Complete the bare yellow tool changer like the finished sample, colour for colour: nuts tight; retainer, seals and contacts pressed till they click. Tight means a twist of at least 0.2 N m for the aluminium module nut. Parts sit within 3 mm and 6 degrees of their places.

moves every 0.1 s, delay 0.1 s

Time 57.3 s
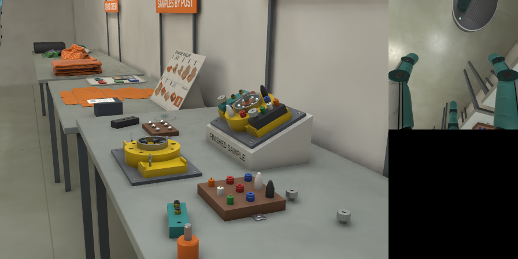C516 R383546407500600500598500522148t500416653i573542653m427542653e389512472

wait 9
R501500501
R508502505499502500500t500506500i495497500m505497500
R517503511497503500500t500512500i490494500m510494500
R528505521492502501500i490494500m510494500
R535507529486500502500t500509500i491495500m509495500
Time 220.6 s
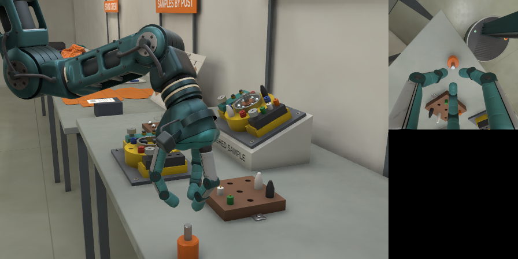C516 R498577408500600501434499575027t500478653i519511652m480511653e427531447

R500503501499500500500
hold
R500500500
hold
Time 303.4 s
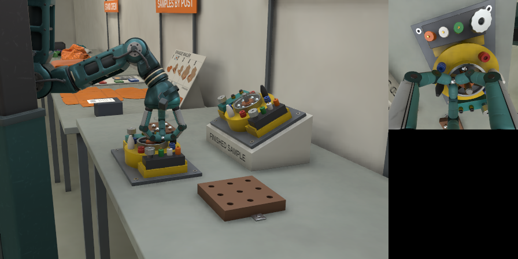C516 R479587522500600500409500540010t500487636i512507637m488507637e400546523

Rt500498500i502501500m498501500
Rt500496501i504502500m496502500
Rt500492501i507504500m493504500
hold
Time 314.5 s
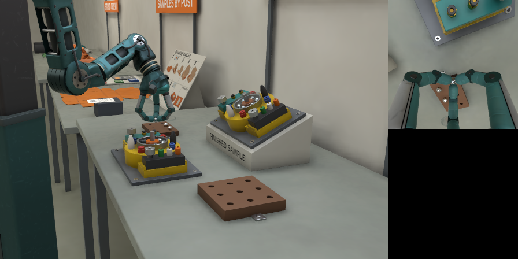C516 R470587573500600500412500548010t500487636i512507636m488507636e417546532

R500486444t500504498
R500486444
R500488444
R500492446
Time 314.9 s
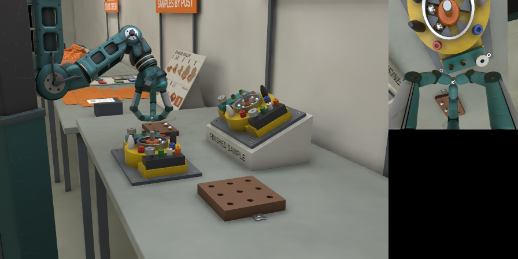C516 R470580549500600501412500548010t500487636i512507636m488507636e407546520

R501498451
R501509465
R500518480
R500519492t500503498i495497497m506497496
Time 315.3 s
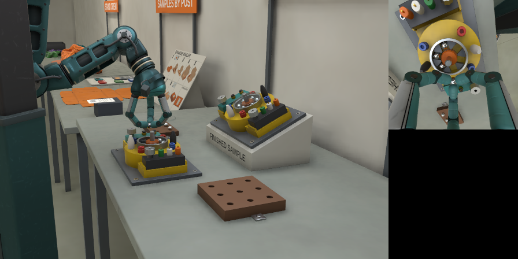C516 R470582531500600501412500548010t500487636i512507636m488507636e396545518

R501515498
R501508500
R500503500t500502499i496498498m504497497
hold
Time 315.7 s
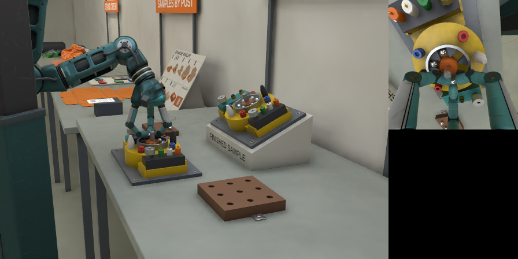C516 R470587529500600500412500548010t500487636i512507636m488507636e393544518

hold
Ri496498497
hold
Ri497498498m503498498
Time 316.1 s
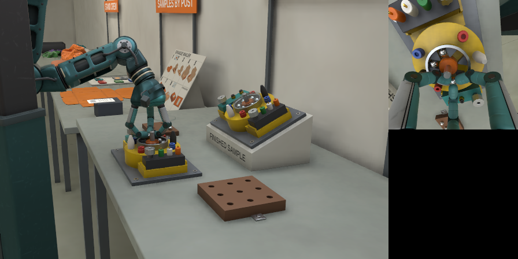C516 R470587529500600500412500548010t500487636i512507636m488507636e393544518

R500499500t500501499i499499499m501499499
Rt500499500i501500500m499500500
R501499500t500498500i501501500m499501500
Rt500497500i502501500m498501500
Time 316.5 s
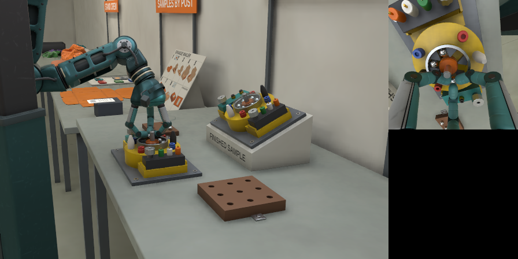C516 R470587529500600500412500548011t500486636i512507636m488507636e393544518

Rt500493500i506504500m494504500
R500499500t500493500i507504500
R500490501
R500482506
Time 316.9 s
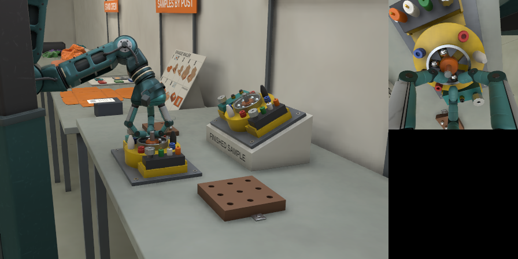C516 R470586529500600500412500548024t500479636i517510636m482510636e393544518

R502483524500501500500
R504488543500502500500
R505495555500502501500
R505502560500502501500
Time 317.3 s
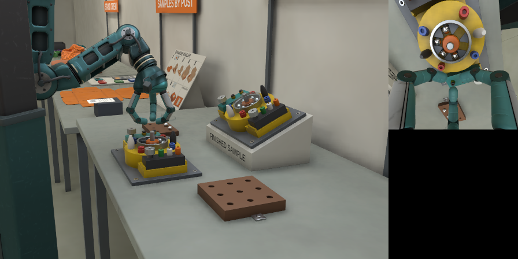C516 R471579542501600500413501550027t500478636i519511636m481511636e401546518

R505505561
R505505560501502500500
R505505560
R505506559501502501500
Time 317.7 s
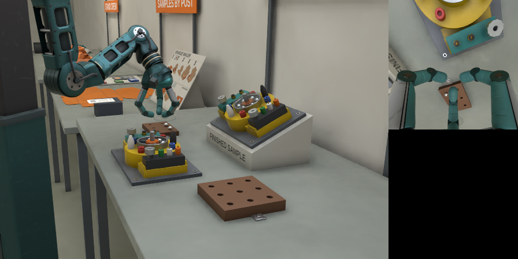C516 R473581569501600499415501552027t500478636i519511636m481511636e416546529

R505507559501502501500
R505508559501502500500
R504513556501502500500
R504519548
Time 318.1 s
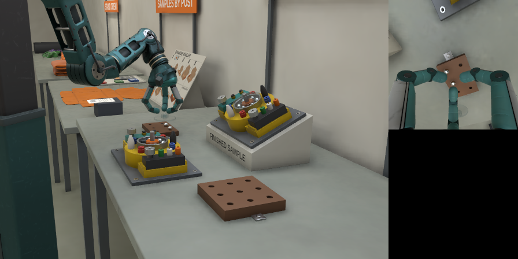C516 R476585594500600499416501555027t500478636i519511636m481511636e426542547

R503525529501501500500
R501529511
R500525501
R500517499t500503500i498499500m502499500
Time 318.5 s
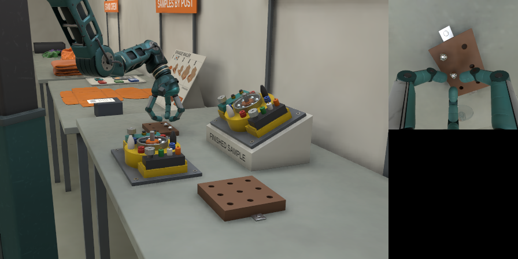C516 R476596605500600500417500556027t500478636i519511636m481511636e430538557

R500509499t500506500i496498500m504498500
hold
Rt500504500i496498500m504498500
Rt500503500i496498500m504498500
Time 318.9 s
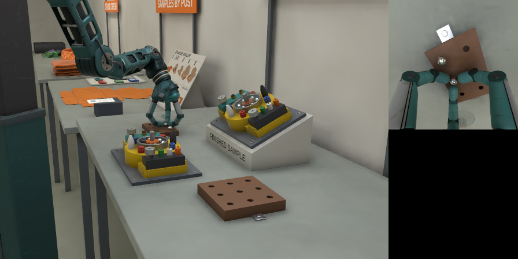C516 R476599605500600500417500556019t500483636i516509636m484509636e430538557

Rt500503500i496498500m504498500
Rt500503500i496498500m504498500
Rt500504500i496498500m504498500
Rt500501500i501500500m499500500
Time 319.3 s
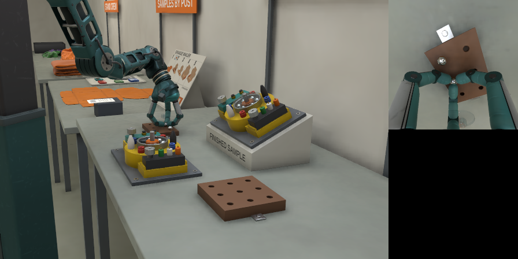C516 R476599605500600500417500556011t500486636i513507637m488507637e430538557

Rt500500499i498499498m503499498
Rt500502498i495497496m505497496
R500501500t500504497i492496495m508496495
hold
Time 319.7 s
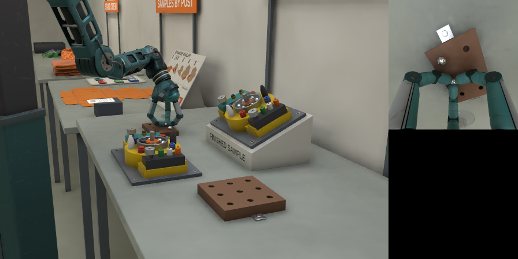C516 R476599605500600500417500556010t500487636i512507636m488507636e430538557

R500499499
R500490497
R499481492500501500500
R497476476500503500500
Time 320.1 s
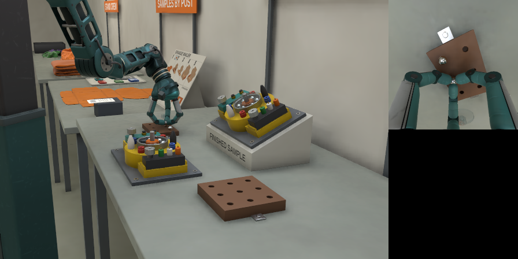C516 R476596604500600500417500556010t500487636i512507636m488507636e429538556

R494477459499505500500
R492481447499507500500
R492485442500507500500
R492488439500507501500
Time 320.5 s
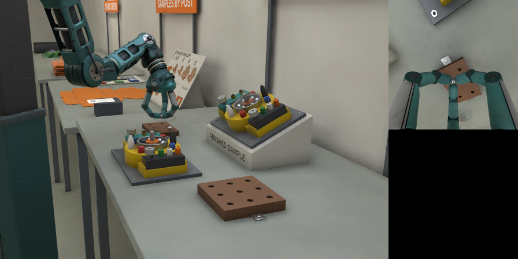C516 R474587586501600500422500563010t500487636i512507636m488507636e425543545

R492488439499508501500
R493488439499508500500
R493488440499507500500
R492489440499507500500
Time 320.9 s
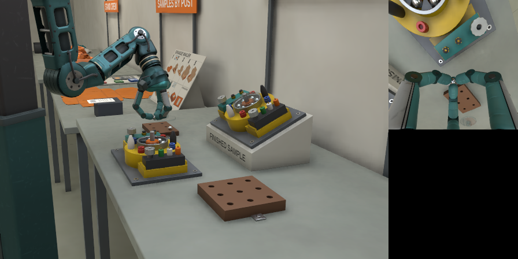C516 R470582559500600501429500571010t500487636i512507636m488507636e416546529

R492490440499508500500
R493493442499508500500
R493498446499507500500
R495509460499505500500
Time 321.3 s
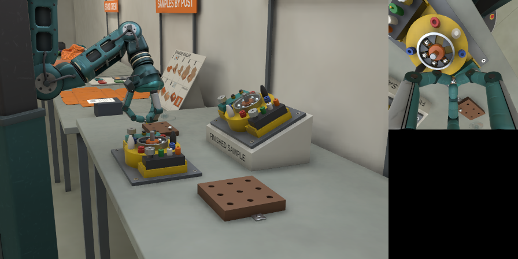C516 R467578534500600501438499578010t500487636i512507636m488507636e404546520

R497519474499503500500
R499521487
R500517495
R500509499
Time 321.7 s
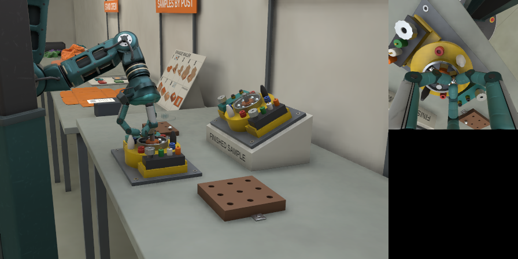C516 R466585524500600501441499581010t500487636i512507636m488507636e395545519

hold
hold
Rt500503498i495497497m505497496
Rt500501499i498499499m502499499
Rt500499500i501500500m499500500
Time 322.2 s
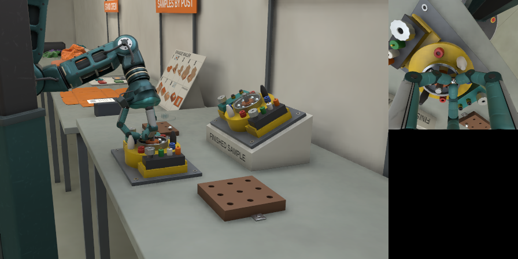C516 R466586524500600500441500581010t500487636i512507636m488507636e394545518

Rt500498500i501501500m499501500
Rt500498500i502501500m498501500
R500498500t500493500i506504500m494504500
R500489502t500493500m493504500
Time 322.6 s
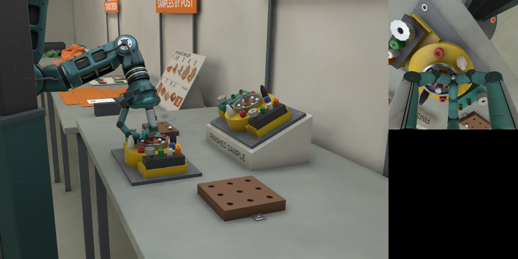C516 R466586524500600500441500581013t500485636i513507636m487507636e394545518

R501480506i505503500
R505476522500498500500
R509477539500497500500
R511484553500495499500
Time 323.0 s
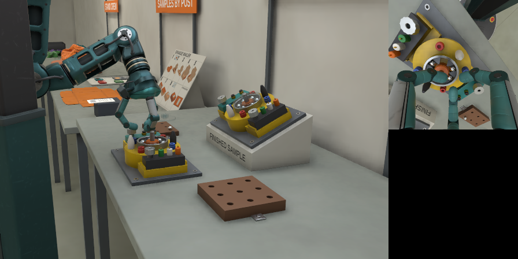C516 R466579528501600500440500580026t500479636i519511636m481511636e399545519

R512493560500493497500
R512498561501492496500
R512499561502492496500
R513500561503492497500
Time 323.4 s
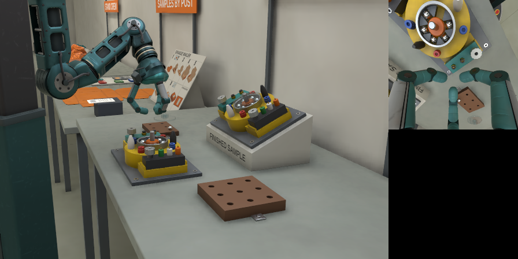C516 R472575552505600500433503574027t500478636i519511636m481511637e413547525

R514502561503494498500
R513508561501497502500
R512516558499499505500
R511528547499501505500
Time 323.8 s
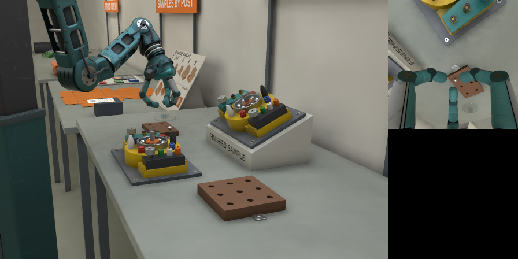C516 R477576579507600502427503568027t500478636i519511636m481511637e424544541

R508538534499502504500
R504540518499501503500
R501537505
R500529499
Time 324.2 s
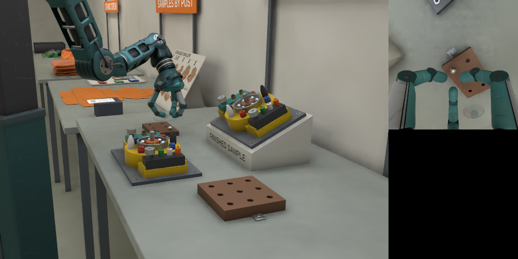C516 R480590594500600499428501569027t500478636i519511636m481511637e431539553

R500519498t500503500i498499500m503499500
R500510499t500506500i496498500m504497500
R500504500
Rt500504500i496498500m505497500
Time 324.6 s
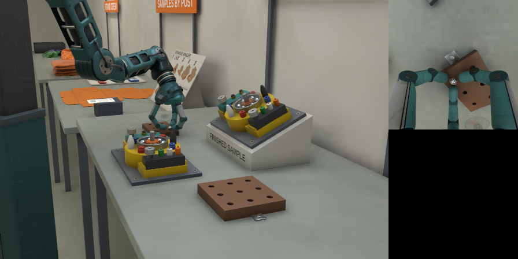C516 R480599594500600499428500569023t500481636i518510636m482510637e431540552

Rt500503500i496497500m505497500
Rt500503500i496498500
Rt500503500i496497500m505497500
Rt500499500i498499500m500500499
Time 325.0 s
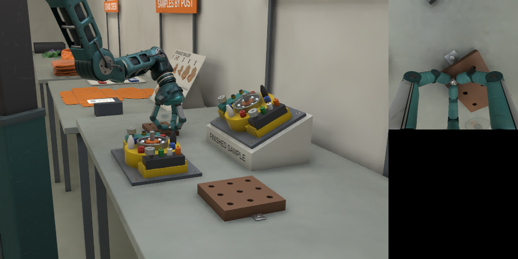C516 R480600594500600500428500569013t500485636i513508637m487507637e430540552

Rt500500499i498499498m503498497
Rt500503498i495497496m506497495
Rt500503498
Rm505497497
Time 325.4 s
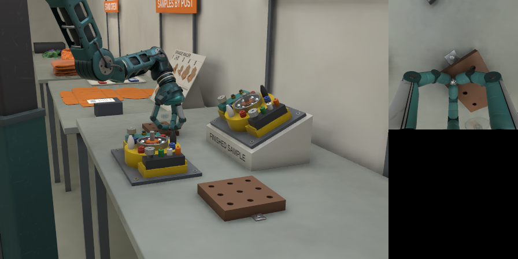C516 R480599594500600500428500569011t500486636i512507636m488507636e430540552

hold
R500499500
R500490499
R500478496
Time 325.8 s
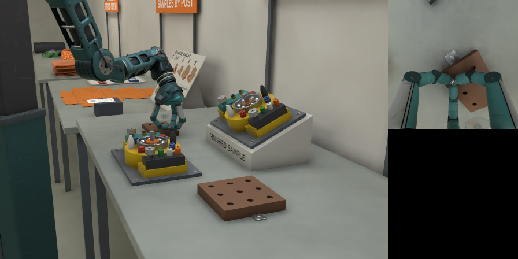C516 R480599594500600500428500569010t500486636i512507636m488507636e430540552

R498467485500498500500
R495463471500496500500
R492470455500494500500
R491479444500493500500t500503498i495497497m506497497
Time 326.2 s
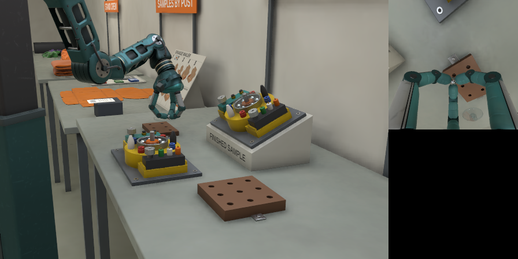C516 R480587588500600500426500567010t500486636i512507636m488507636e428542547

R491487439500492500500i495497496m506497496
R491492439499492500500t500504498i494497496m507496496
R491494439499492500500
R491494439499492500500
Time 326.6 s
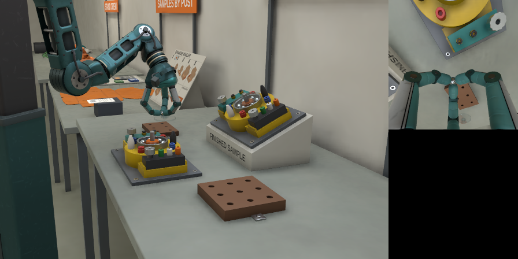C516 R476580562500600501419500558010t500486636i512507636m489507636e417546530

R490494439499492500500t500504497
R490495440499492500500
R490498442499493500500
R491503447499493500500
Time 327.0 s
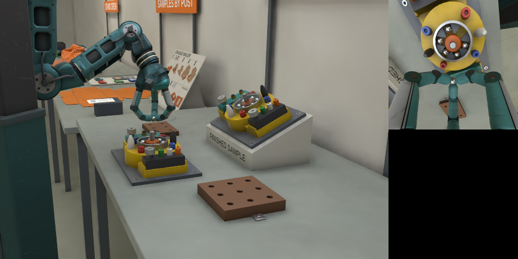C516 R472577536500600501412500548010t500486636i512507636m489507636e401546519

R493512461499495499500
R496520475499497499500
R498521489499498500500
R499517497
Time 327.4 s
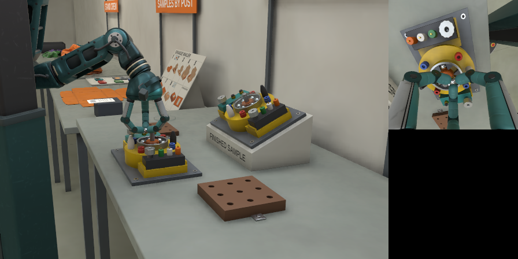C516 R468582518500600500409500541010t500486636i512507636m489507636e389544523

R500510500t500503498i496497497m506497496
Rt500502499i497498498m505498497
R500500500
hold
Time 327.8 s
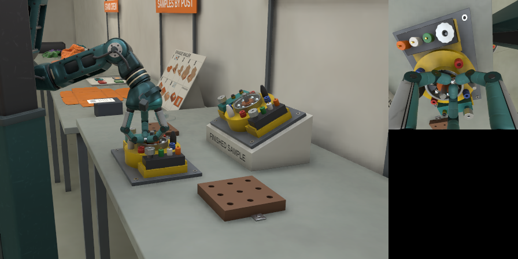C516 R468587517500600500409500540010t500486636i512507636m489507636e388543524

Rt500502498
hold
Ri498498498m504498497
Rt500501500i499499500m501499499
